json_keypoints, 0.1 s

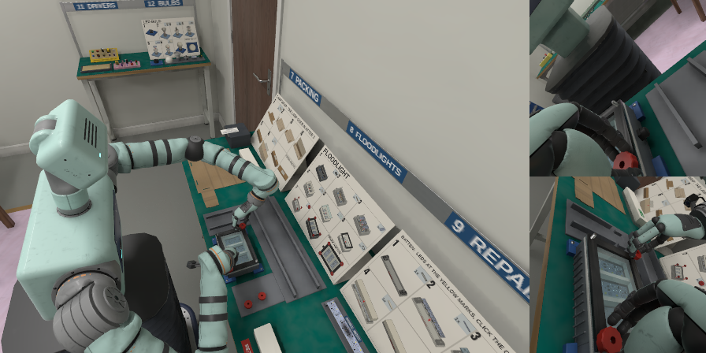R 380 -71 56, 0 -2 -100, 67 74 -1, 29, tips 12 18 104, 18 59 105, 3 60 105. L 477 81 58, 0 -1 -100, 97 25 -1, 18, tips 15 -24 104, 18 -53 105, 3 -55 105. Base. Camera 268 -573 920, 30 68 -67, 93 -38 4
{"right": {"points": [379.8, -69.3, 176.3, 363.1, -89.7, 56.7, 396.3, -53.2, 56.0], "thumb": [12.0, 17.7, 104.4], "index": [17.9, 59.4, 104.8], "middle": [2.8, 59.8, 105.1]}, "left": {"points": [477.2, 82.2, 177.7, 494.9, 86.1, 57.5, 458.4, 76.8, 57.8], "thumb": [14.6, -24.0, 104.3], "index": [17.9, -53.1, 104.8], "middle": [3.3, -55.5, 104.8]}, "base": [0.0, 0.0, 0.000]}

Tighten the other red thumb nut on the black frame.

{"right": {"points": [379.2, -72.1, 177.0, 371.8, -96.5, 57.1, 387.3, -48.2, 57.0], "thumb": [11.7, 16.8, 104.4], "index": [17.9, 60.0, 104.8], "middle": [2.8, 60.6, 105.1]}, "left": {"points": [476.2, 79.7, 178.1, 494.4, 83.4, 58.1, 457.9, 77.4, 58.1], "thumb": [13.6, -24.5, 104.3], "index": [17.9, -54.2, 104.8], "middle": [3.2, -57.0, 104.8]}}
